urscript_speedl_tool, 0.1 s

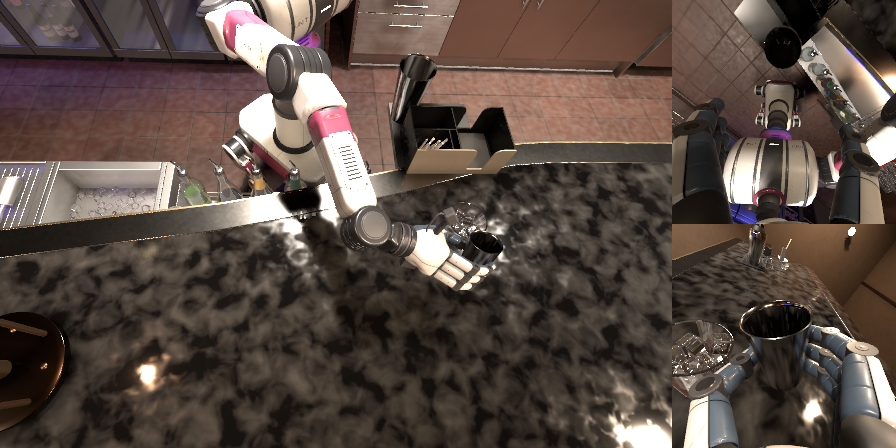R 310 614 205, 95 30 -12, 1 -40 -92, 48, tips 0 -36 145, 23 30 146, 0 29 146, -23 29 146. L 159 379 724, 0 100 0, -68 0 -74, 126, tips 0 76 145, 23 -74 147, 0 -74 147, -23 -74 147. Camera 744, 7 91 41, 100 -7 0

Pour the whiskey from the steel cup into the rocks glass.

speedl(in_tool([0.017, -0.008, -0.008, -0.16, -0.06, -0.46]), a=5) # right
rq_move(187) # right
set_thumb([0.000, 0.000, 0.000]) # right
set_index([0.000, 0.000, 0.000]) # right
set_middle([0.000, 0.000, 0.000]) # right
set_ring([0.000, 0.000, 0.000]) # right
speedl(in_tool([0.000, 0.000, 0.000, 0.00, 0.00, 0.00]), a=5) # left
rq_move(0) # left
set_thumb([0.000, 0.000, 0.000]) # left
set_index([0.000, 0.000, 0.000]) # left
set_middle([0.000, 0.000, 0.000]) # left
set_ring([0.000, 0.000, 0.000]) # left
